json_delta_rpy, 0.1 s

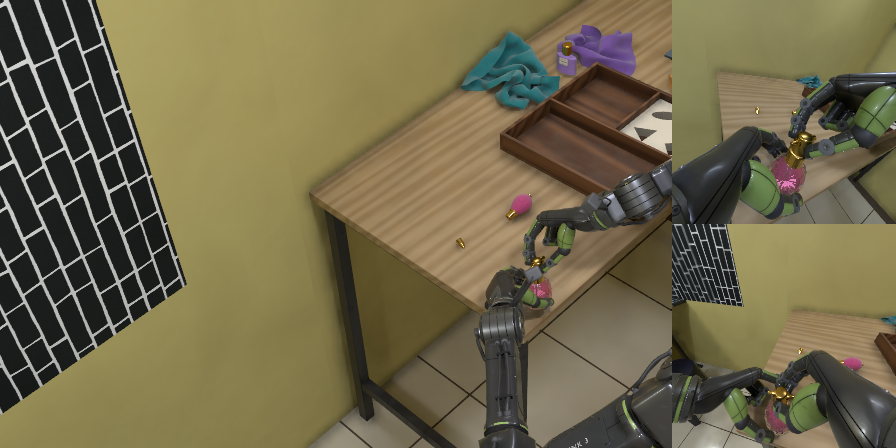R 479 25 101, 3 57 -82, 100 -5 0, 13, tips 15 34 123, 23 62 125, 6 62 124, -10 43 55, -22 42 50. L 479 34 34, -13 -78 -62, -99 17 0, 54, tips 15 -12 125, 24 -81 126, 6 -83 126, -10 -40 66, -21 -39 60. Base. Camera -341 1044 1484, 59 -42 -69, -66 -74 -12

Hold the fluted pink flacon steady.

{"right": {"grip": 0.00}, "left": {"grip": 0.39, "index": {"index_x": 0.1, "index_y": -1.9, "index_z": -0.5}, "middle": {"middle_x": 0.0, "middle_y": -2.4, "middle_z": -0.2}}}
